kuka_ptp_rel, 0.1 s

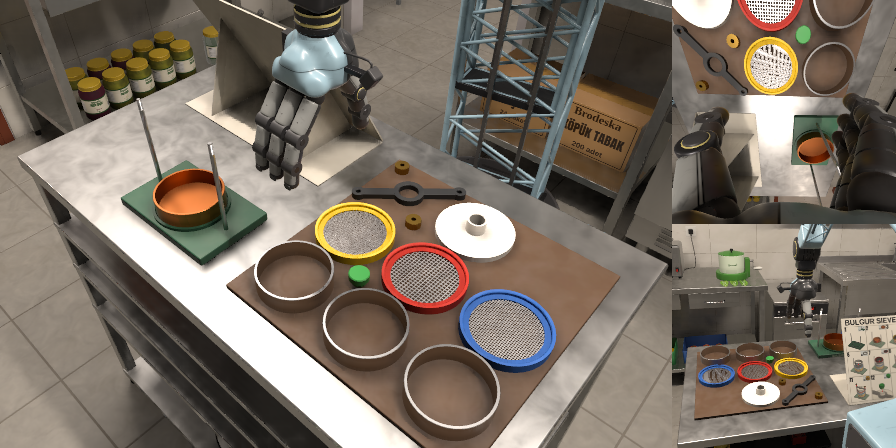R joints -8 49 -15 85 15 48 -1, 829 -19 205, 1 0 -100, 98 -19 1, 152, tips 0 -89 176, 30 86 178, 0 86 178, -30 86 178. Torso joints 668. Base. Camera 1411 393 718, -60 -40 -69, -55 84 -1

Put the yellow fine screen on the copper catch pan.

PTP_REL {A1 -0.96, A2 0.17, A3 -0.76, A4 0.69, A5 1.06, A6 -0.64, A7 3.58}
